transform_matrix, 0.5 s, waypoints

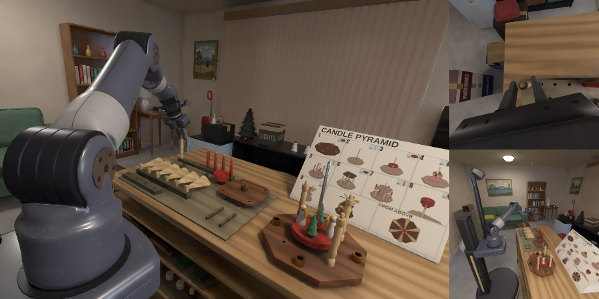R 665 408 1016, 49 13 -86, 26 -97 0, 31. Base. Camera -52 -377 1287, 77 57 -30, 61 -79 7
matrix: 0.836 0.256 0.485 0.665 0.220 -0.967 0.130 0.408 0.502 -0.002 -0.865 1.016; gripper: 0.031
base: 0.000 0.000 0.000

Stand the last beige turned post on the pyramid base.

matrix: 0.836 0.256 0.485 0.665 0.220 -0.967 0.130 0.408 0.503 -0.002 -0.865 1.015; gripper: 0.011
